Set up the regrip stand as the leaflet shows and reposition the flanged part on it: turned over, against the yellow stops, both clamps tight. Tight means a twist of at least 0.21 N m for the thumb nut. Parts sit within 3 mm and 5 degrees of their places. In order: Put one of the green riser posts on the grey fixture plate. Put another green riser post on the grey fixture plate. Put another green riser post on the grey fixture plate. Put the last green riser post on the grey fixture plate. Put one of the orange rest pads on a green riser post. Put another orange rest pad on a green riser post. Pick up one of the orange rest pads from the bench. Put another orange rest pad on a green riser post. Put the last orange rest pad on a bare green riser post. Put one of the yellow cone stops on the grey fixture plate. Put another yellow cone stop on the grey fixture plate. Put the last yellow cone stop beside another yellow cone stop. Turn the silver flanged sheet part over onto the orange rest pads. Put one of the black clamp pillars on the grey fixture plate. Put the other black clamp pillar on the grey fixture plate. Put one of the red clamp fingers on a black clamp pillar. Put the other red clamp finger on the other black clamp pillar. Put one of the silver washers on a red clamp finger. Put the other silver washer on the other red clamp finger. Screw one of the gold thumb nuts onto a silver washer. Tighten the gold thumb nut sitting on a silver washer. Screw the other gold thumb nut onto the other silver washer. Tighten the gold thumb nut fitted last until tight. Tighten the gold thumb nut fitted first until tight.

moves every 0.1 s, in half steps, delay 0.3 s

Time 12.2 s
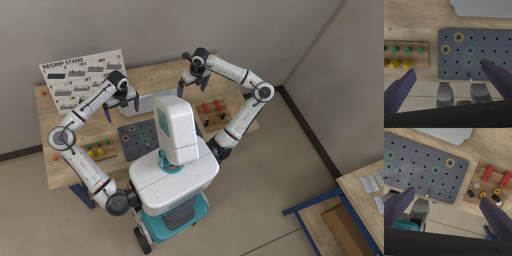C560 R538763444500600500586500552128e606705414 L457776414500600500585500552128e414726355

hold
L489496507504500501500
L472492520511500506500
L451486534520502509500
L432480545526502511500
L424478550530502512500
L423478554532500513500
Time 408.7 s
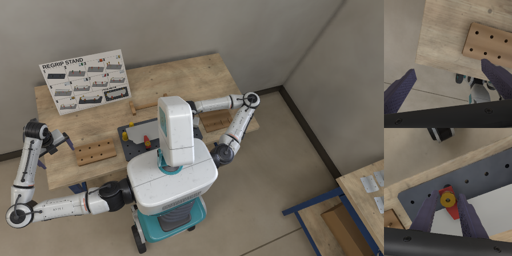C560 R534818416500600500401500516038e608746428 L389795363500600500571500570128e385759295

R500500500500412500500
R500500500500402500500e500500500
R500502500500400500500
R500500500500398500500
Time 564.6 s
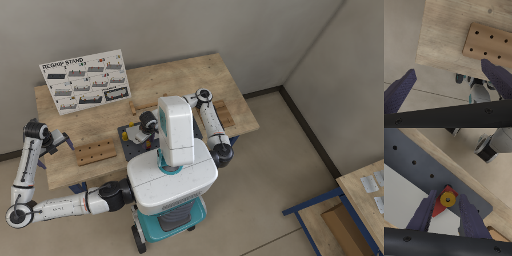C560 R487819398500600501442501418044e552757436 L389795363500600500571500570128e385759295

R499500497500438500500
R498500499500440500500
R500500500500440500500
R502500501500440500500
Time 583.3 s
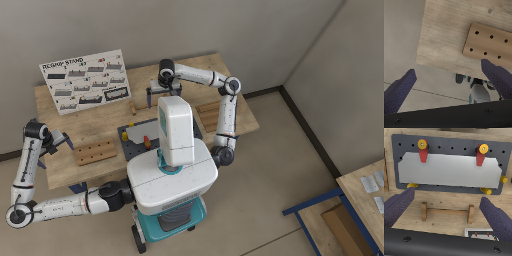C560 R504772433500600501404500472128e577724431 L389795363500600500571500570128e385759295

hold
hold
hold
hold
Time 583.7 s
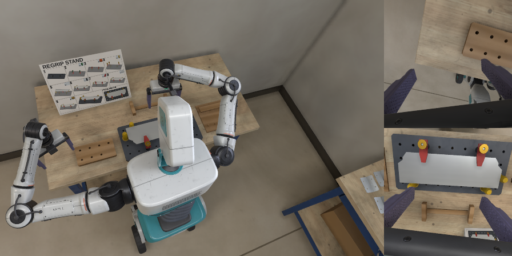C560 R504772433500600501404500472128e577724431 L389795363500600500571500570128e385759295

hold
hold
hold
hold
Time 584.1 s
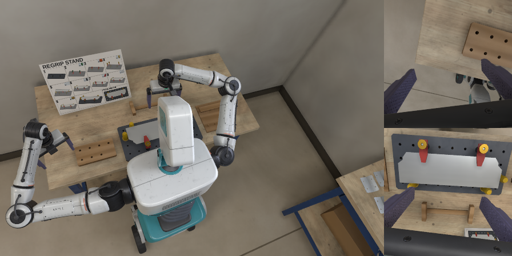C560 R504772433500600501404500472128e577724431 L389795363500600500571500570128e385759295

done
